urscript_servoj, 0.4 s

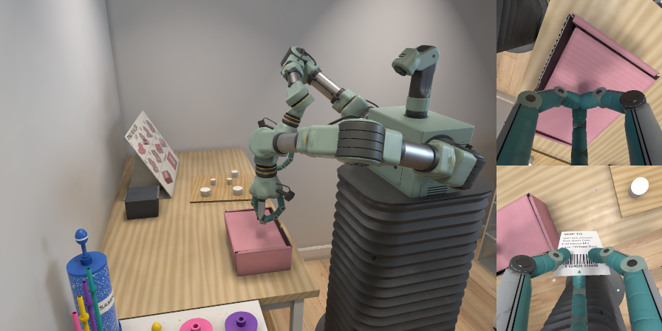R joints 137 40 -123 135 -110 78 34, 422 -185 199, 38 -1 -93, -78 -55 -31, 27, tips 0 -22 147, 18 11 147, -18 11 147. L joints 112 16 -114 90 -94 87 99, 515 54 123, -1 0 -100, 53 85 0, 0, tips 0 7 132, 5 -2 133, -5 -2 133. Torso joints 305. Base. Camera 781 949 677, -22 -90 -38, -97 23 -1
servoj([2.3891, 0.7052, -2.1510, 2.3630, -1.9238, 1.3589, 0.5887]) # right
rq_move(207) # right
set_thumb([0.000, -0.022, 0.147]) # right
set_index([0.018, 0.011, 0.147]) # right
set_middle([-0.018, 0.011, 0.147]) # right
servoj([1.9479, 0.2785, -1.9897, 1.5708, -1.6348, 1.5238, 1.7201]) # left
rq_move(255) # left
set_thumb([0.000, 0.007, 0.132]) # left
set_index([0.005, -0.002, 0.133]) # left
set_middle([-0.005, -0.002, 0.133]) # left
set_torso([0.305])
set_base([0.000, 0.000, 0.0000])

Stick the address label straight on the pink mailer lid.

servoj([2.3903, 0.7058, -2.1502, 2.3652, -1.9239, 1.3593, 0.5901]) # right
rq_move(206) # right
set_thumb([0.000, -0.021, 0.147]) # right
set_index([0.019, 0.011, 0.146]) # right
set_middle([-0.019, 0.011, 0.147]) # right
servoj([1.9040, 0.2206, -2.0406, 1.1857, -1.5962, 1.6123, 1.3618]) # left
rq_move(222) # left
set_thumb([0.000, -0.010, 0.117]) # left
set_index([-0.019, 0.011, 0.108]) # left
set_middle([0.019, 0.010, 0.107]) # left
set_base([0.000, 0.000, 0.0002])
